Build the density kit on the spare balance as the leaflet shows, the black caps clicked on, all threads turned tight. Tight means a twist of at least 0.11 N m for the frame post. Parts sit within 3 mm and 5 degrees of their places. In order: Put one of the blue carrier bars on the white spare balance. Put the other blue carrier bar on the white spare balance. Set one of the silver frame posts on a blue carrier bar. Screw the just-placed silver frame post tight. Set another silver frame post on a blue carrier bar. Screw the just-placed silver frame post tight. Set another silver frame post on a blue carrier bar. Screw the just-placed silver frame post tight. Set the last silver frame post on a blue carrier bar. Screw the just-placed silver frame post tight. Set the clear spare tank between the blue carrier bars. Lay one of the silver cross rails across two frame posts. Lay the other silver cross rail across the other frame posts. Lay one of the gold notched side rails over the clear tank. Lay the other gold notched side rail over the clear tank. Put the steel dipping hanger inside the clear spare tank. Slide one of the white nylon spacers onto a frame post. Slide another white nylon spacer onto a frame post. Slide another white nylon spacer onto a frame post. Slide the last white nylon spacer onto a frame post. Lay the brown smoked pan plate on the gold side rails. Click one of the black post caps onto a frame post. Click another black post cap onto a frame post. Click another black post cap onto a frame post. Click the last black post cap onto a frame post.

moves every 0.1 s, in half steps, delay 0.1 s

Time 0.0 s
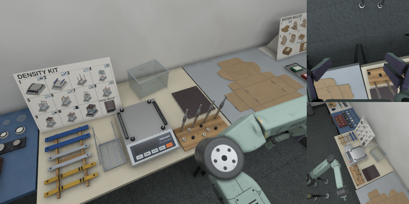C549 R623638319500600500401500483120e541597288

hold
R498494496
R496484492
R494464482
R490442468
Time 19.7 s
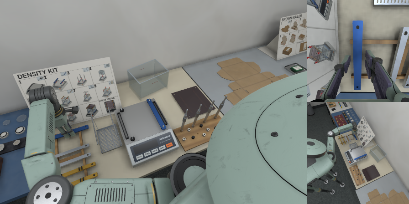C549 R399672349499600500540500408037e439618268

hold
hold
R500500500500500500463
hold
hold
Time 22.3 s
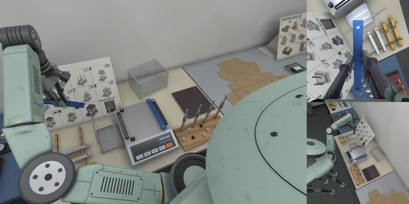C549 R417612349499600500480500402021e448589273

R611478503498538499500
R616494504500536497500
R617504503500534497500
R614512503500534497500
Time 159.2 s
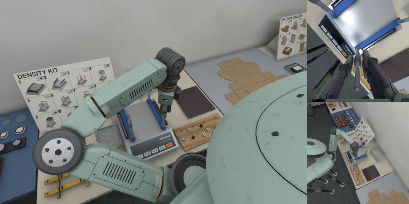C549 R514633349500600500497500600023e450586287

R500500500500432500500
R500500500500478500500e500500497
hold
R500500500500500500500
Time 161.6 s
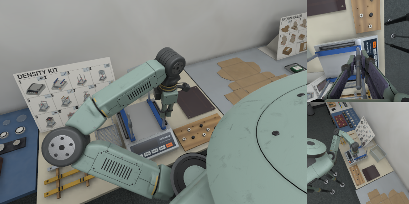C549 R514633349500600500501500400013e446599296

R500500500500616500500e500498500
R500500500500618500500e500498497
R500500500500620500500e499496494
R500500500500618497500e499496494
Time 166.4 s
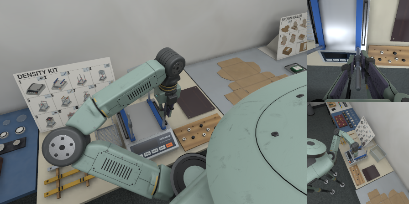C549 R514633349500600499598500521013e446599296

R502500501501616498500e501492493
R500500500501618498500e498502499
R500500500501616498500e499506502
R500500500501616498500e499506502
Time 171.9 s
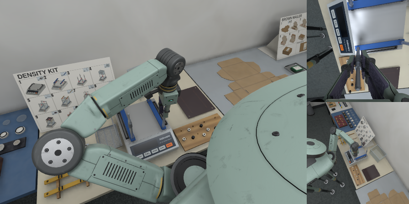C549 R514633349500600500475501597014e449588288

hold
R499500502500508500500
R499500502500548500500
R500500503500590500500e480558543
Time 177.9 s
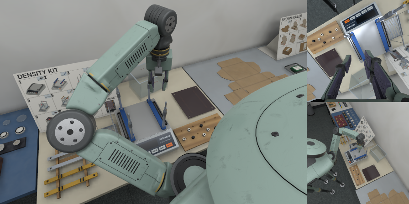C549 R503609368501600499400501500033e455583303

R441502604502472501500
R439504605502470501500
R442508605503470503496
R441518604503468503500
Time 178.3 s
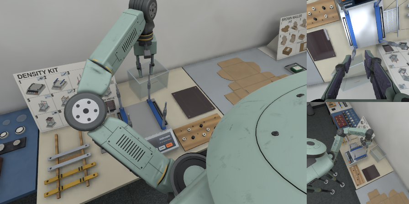C549 R490609391501600499402501478033e461584316

R443534601503468503500
R448558592502468501500
R457578578502468501500
R466586560503474503500
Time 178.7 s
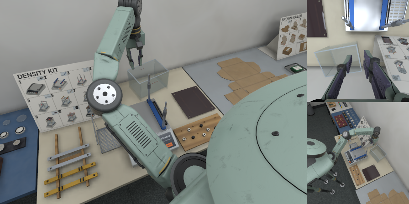C549 R478618412501600499410500456029e467590330

R476584542503480503500
R488566524502488501500
R495546509502494501500
R499522502
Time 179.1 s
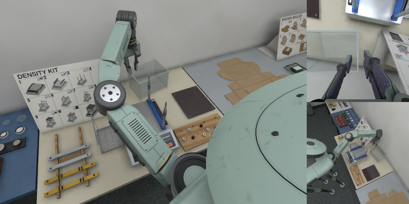C549 R474634420500600499417500444029e466597333

R500508500
hold
hold
R500508500
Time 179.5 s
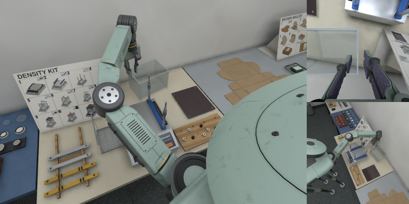C549 R474636420500600500417500444029e465597333

R500520500
R500538500
R501552498
R500558500
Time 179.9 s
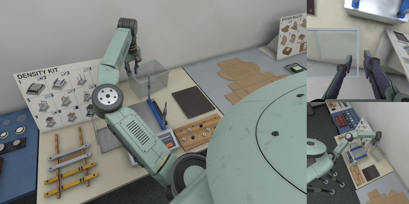C549 R474642420500600500417500444029e463601332

R500552500501500498500
R501540498
R498524499
R500512500
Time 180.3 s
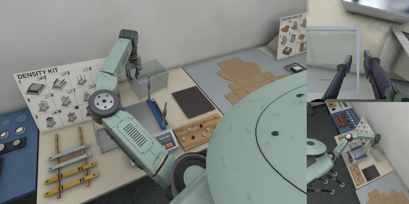C549 R474651419500600500417501444029e461604331

hold
hold
R500498500500500500470
hold
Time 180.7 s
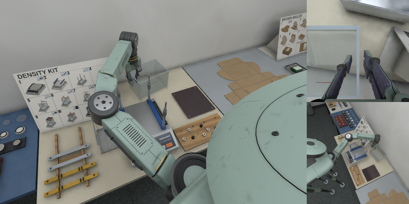C549 R474653419500600501417501444029e460605331

hold
hold
hold
hold
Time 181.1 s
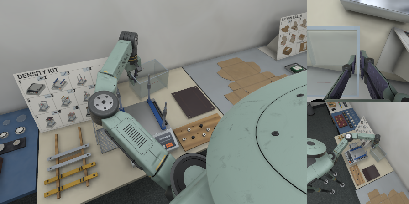C549 R474653420500600501417501444006e460605331

hold
hold
hold
hold
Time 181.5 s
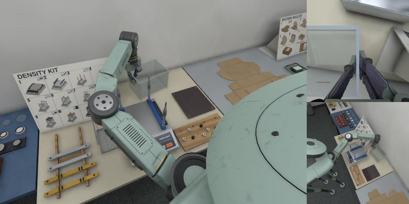C549 R474653419500600501417501444004e460605331

R500488500501500498500
R501470498502500494500
R509444495502500494500
R526424490505502494500e507460488
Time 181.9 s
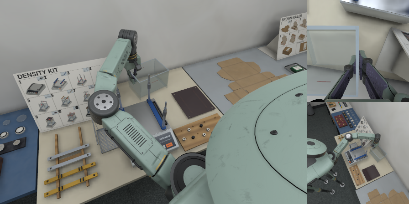C549 R474647419502600500417502444005e461603331

R549414481
R570422472504502495500
R584442460503506497500
R586460449501508496500
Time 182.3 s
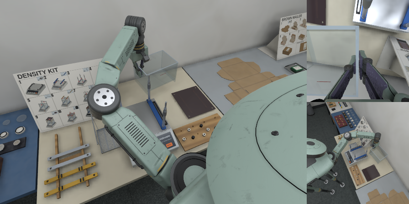C549 R489632413502600502416502446005e463593328

R582472438501510496500
R577480428501510496500
R571486416501510496500
R559492409502510494500
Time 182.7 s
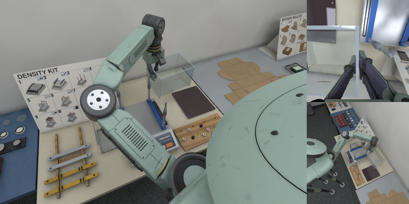C549 R504628400501600502413502452005e462590323

R540496404501512493500
R521498406499510494500
R497498412499506494500e465506432
R475498423501504496500e464510427
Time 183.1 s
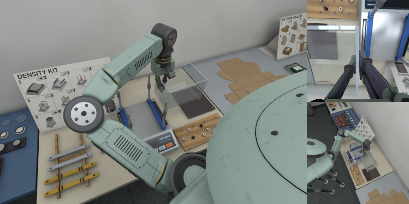C549 R511628377502600502409503459005e454588308

R454498442501502496500e465520432
R441498459501502496500e468526438
R431498467e471528440
R430496469e474528443
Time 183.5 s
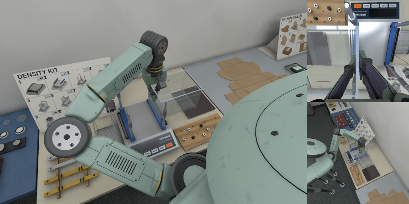C549 R501629368502600501408503461005e449591297

R430496471e479526444
R430496471e480528445
R432496470e483526448
R432496470e488520446
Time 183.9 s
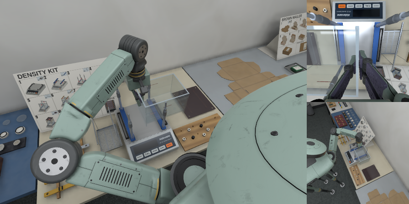C549 R483628360503600501408503461005e444597283

R433496471e498500439
R433498471e502494437
R438504472e499508448
R448510478e495520462
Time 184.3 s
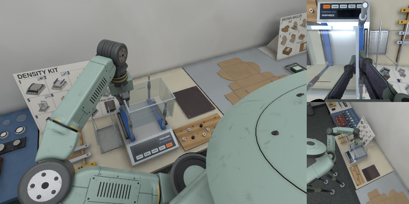C549 R469629354503600501408503461005e444598271

R469516487
R488516495
R500508500
R503500500501500496500
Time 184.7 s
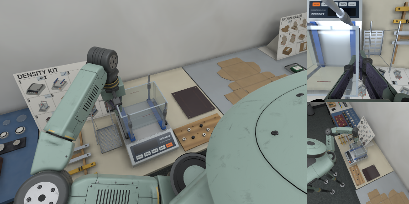C549 R464633352502600501408503461005e443600268

R501496498502500494500
hold
R500496500502500494500
R502498501
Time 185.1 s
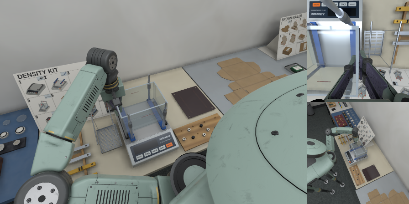C549 R464633352503600501408504461005e443601268

R502502501
R503504500501500498500
R503504500
R503504500
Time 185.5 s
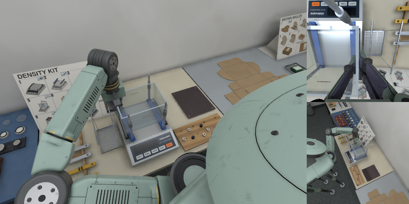C549 R465635352502600501408503461005e443601268

R502506501
R500506500
R501504498501500496500
R501502498
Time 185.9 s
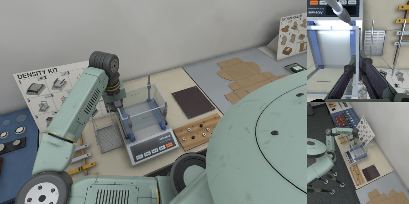C549 R465637352503600501408503461005e442602268

R501502498
R500496500
hold
hold
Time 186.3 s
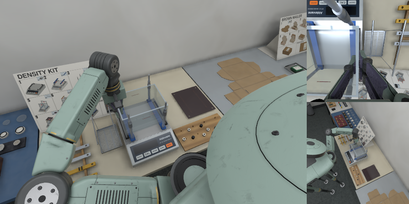C549 R465637352503600501408503461005e442603268

hold
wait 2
R500500500500500500524
hold
R501500498500500497500
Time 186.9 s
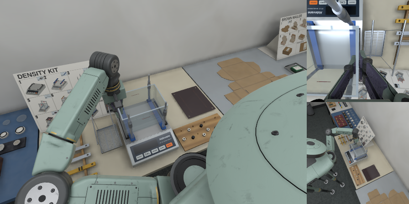C549 R465637352501600501408502461007e442602268

hold
R500500500
hold
R500498500
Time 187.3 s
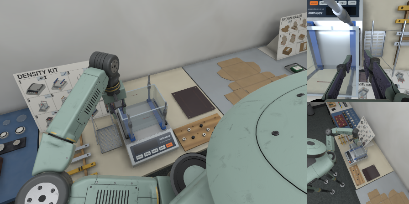C549 R465637352503600501408503461030e442603268

R500488500500494500500
R500474500499486502500
R500452500499476502500
R497436500500468503500
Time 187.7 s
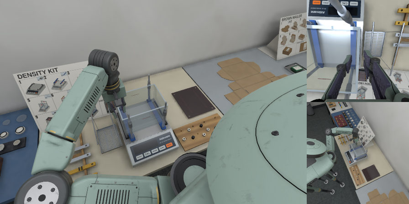C549 R465633352502600500411502454030e444598268

R491440495499464504500
R479456488497464503500
R454482478499462502500
R429504467500454500500e508496452
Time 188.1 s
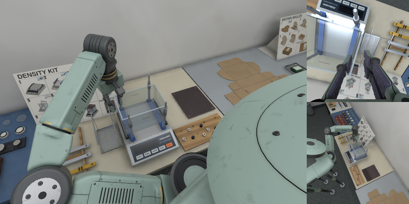C549 R463622351500600500424500434030e447591267

R413528457500446500500e507506444
R407546455500442500500e506516443
R411558458500440500500e503522449
R412562459500440500500e503522456
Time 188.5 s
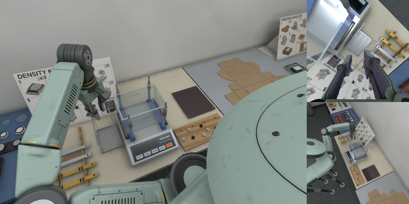C549 R443628341500600500460500408030e448594254

R413566457500440500500
R415568456499442502500
R419568460500444503500
R421568461500444503500
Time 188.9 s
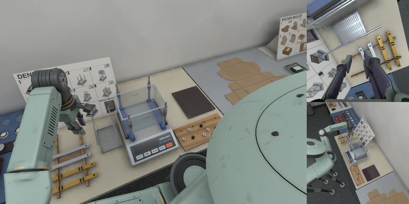C549 R424643332501600500505500400030e448600246

R430568466499450502500
R448562475500462500500
R469546487502478501500
R487530494500492503500
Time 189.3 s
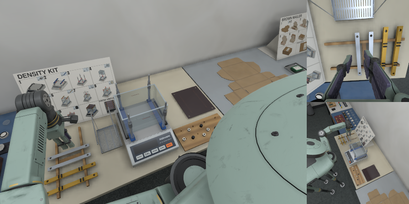C549 R410657325501600500538500407030e447605243

R497514497
R500504500
R502500501500500500500
hold
R500502500
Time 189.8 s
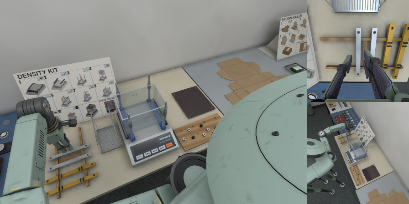C549 R409660325500600500540500408030e447606243

R500508500
R500516500
R501530498
R501542498
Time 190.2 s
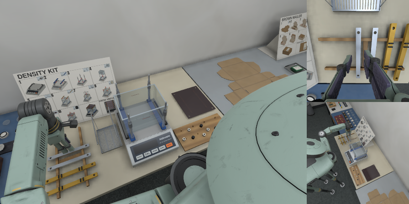C549 R409664325500600500539500408030e447608243

R501540498
R501532498
R500524500
R500516500
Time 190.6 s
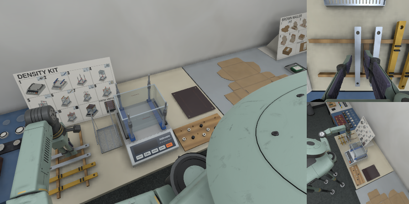C549 R409671324500600500539500408030e447611242

R500508500
hold
R500500500
R500500500500500500470
hold
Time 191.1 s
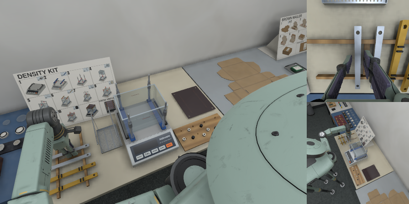C549 R409673324500600500539500408030e446612242

hold
hold
hold
hold
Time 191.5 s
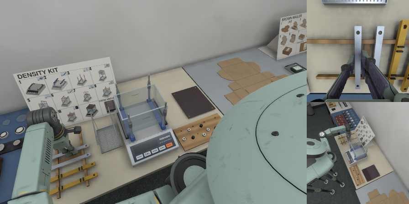C549 R409673324500600500539500408014e446612242

hold
hold
hold
hold
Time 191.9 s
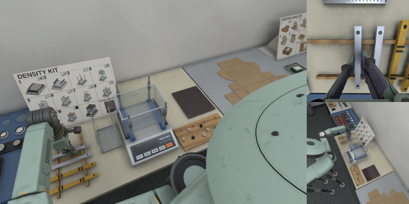C549 R409673324500600500539500408014e446612242

R500488500
R502470501
R503444503
R506420505
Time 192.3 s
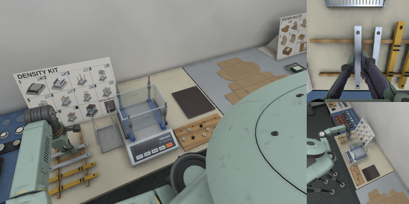C549 R410668325500600500539500408014e447611242

R514400511
R519390515
R522388518
R523386519
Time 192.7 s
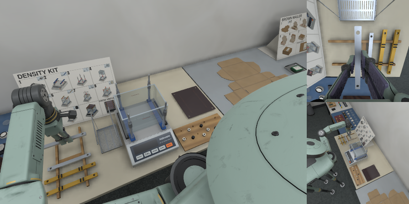C549 R413643328500600500539500408014e449598246

R525388520
R528388523
R539396535e503466544
R554408544e501472550
